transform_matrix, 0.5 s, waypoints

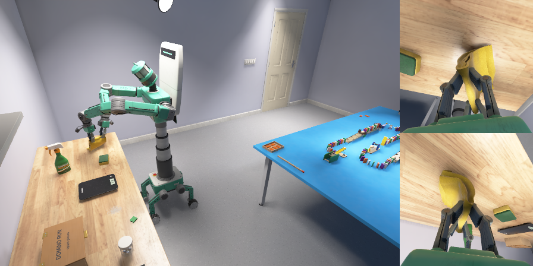R 515 23 255, 35 23 -91, -44 90 6, 8. L 592 60 255, -2 4 -100, 43 -90 -5, 9. Base. Camera 548 1780 1103, -42 -78 -46, -88 47 0
right matrix: -0.830 -0.437 0.347 0.515 -0.379 0.898 0.225 0.023 -0.410 0.056 -0.911 0.255; gripper: 0.008
left matrix: 0.903 0.430 -0.015 0.592 0.430 -0.902 0.044 0.060 0.005 -0.046 -0.999 0.255; gripper: 0.009
base: 0.000 0.000 0.000

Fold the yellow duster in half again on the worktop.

right matrix: -0.847 -0.432 0.309 0.486 -0.336 0.886 0.318 0.087 -0.412 0.165 -0.896 0.204; gripper: 0.004
left matrix: 0.903 0.424 -0.067 0.563 0.430 -0.891 0.149 0.124 0.004 -0.164 -0.986 0.203; gripper: 0.004
